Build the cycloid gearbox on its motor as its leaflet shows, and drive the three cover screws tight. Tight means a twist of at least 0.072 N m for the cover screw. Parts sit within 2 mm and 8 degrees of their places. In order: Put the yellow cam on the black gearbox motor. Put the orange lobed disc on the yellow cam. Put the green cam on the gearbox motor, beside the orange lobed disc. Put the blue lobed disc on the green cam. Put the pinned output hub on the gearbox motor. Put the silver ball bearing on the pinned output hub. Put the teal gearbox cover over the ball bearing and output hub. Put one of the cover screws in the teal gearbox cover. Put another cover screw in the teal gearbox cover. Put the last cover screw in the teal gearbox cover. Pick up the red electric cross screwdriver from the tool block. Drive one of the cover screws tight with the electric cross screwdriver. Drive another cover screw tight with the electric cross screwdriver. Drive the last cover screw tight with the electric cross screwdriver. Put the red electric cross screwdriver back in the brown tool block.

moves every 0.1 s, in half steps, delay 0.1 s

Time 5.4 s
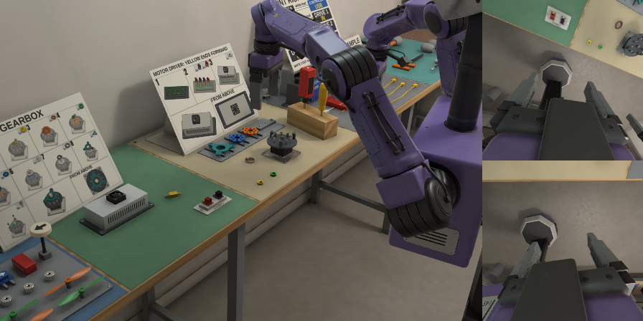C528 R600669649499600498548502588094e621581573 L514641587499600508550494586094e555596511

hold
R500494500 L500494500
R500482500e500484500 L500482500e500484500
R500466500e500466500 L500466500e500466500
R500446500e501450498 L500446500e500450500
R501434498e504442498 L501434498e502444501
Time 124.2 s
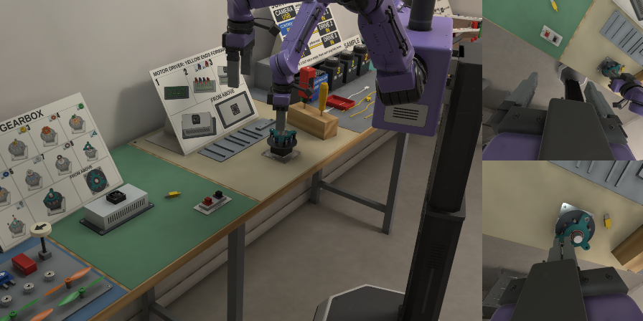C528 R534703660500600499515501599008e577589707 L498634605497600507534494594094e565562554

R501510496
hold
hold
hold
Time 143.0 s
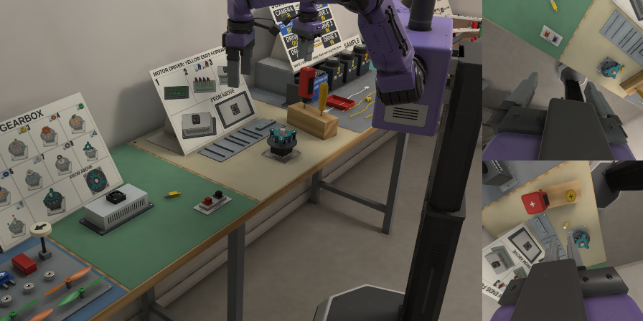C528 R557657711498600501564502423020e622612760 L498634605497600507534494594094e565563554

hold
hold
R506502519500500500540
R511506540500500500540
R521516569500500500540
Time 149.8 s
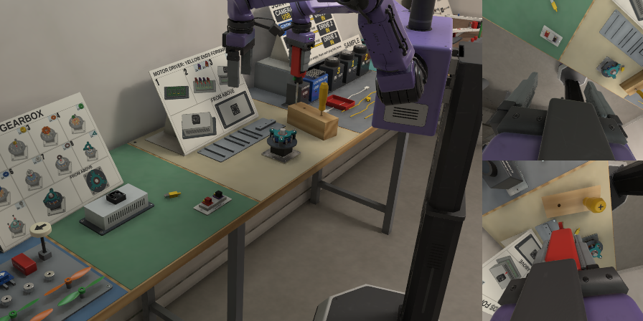C528 R550669720500600502565502424046e619618760 L498634605497600507534494594094e565562554

R433470375
R440472370
R445474369e394472434
R453478368e400476428
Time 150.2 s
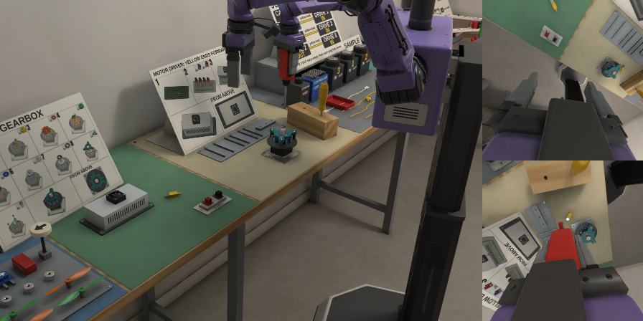C528 R540665701499600502565502424046e601612751 L498634605497600507534494594094e565562554

R459480366e407478424
R471486364e417478422
R482494365e425482422
R502510375
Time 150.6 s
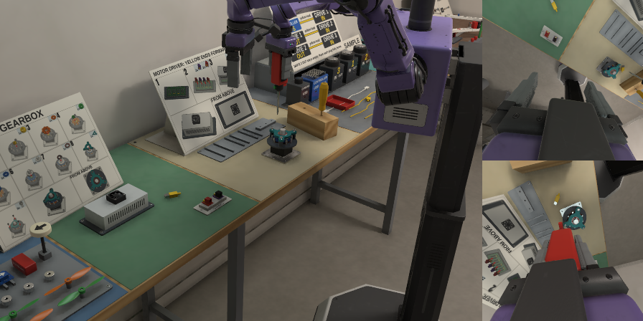C528 R533663677499600502565502424046e587609739 L498634605497600507534494594094e565562554

R519522392
R527530423
R528530452
R520524478
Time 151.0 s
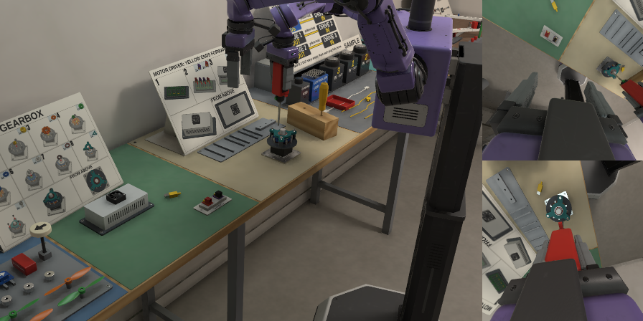C528 R535666664499600502565502424046e581609732 L498634605497600507534494594094e565562554

R512516492
R506508498
hold
hold
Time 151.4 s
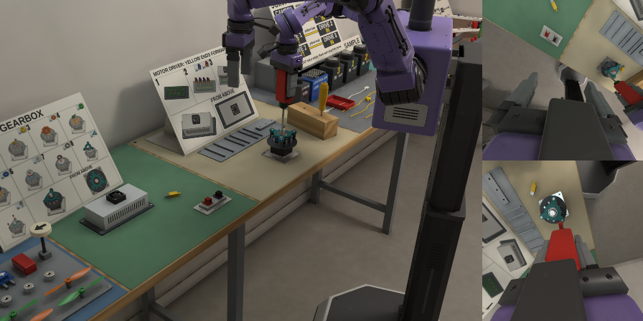C528 R537669662499600501565502424046e581610732 L498634605497600507534494594094e565562554

hold
hold
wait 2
R500506500
R499512503
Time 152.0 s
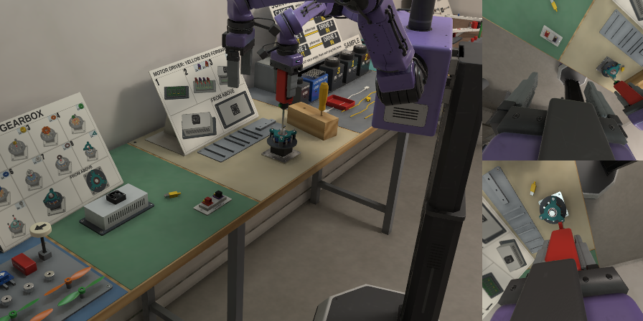C528 R537670662499600501565502424046e581610732 L498634605497600507534494594094e565563554

R499518503
R501518502
R500518500
R502518499
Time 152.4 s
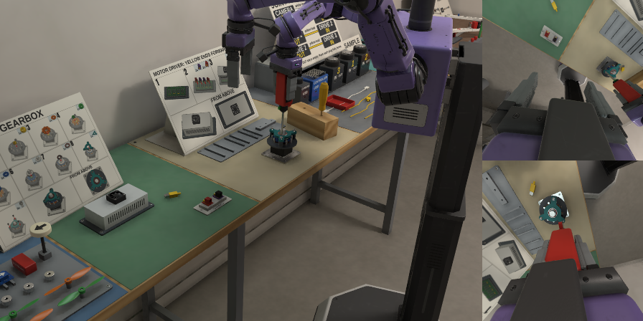C528 R537673662499600501565502424046e580612732 L498634605497600507534494594094e565563554

R502518499e499516503
R502520499e496520499
Re499516503
R500520500
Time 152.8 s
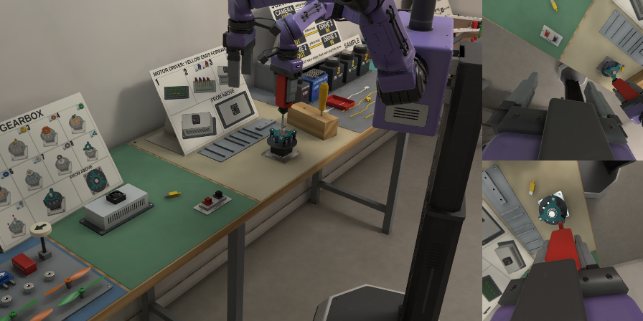C528 R537673662498600502565503424046e580613732 L498634605497600507534494594094e565562554

hold
hold
hold
hold
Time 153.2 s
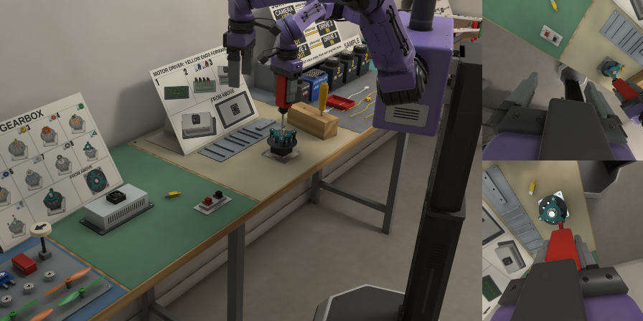C528 R537673662498600502565503424046e580613732 L498634605497600507534494594094e565563554

hold
R501520502
hold
hold
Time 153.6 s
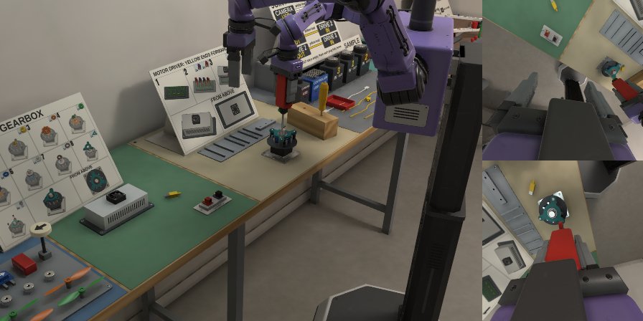C528 R537674662498600502565503424046e580613732 L498634605497600507534494594094e565563554

hold
hold
R500520500
hold
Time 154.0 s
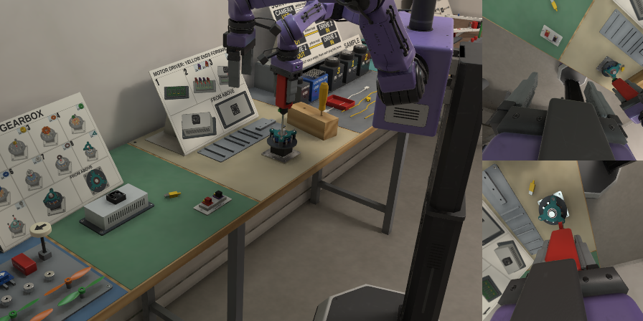C528 R537674662498600501565503424046e580613732 L498634605497600507534494594094e565563554

hold
hold
hold
hold
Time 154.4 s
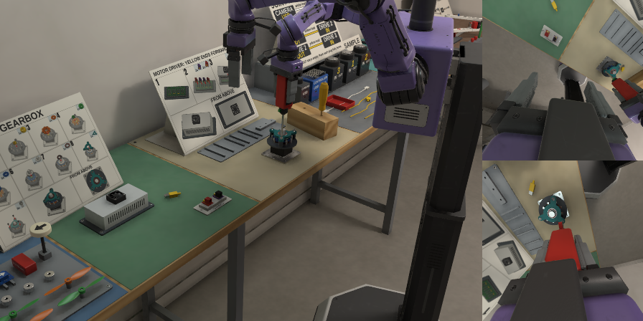C528 R537674662498600502565503424046e580613732 L498634605497600507534494594094e565563554

R501518502
hold
hold
hold
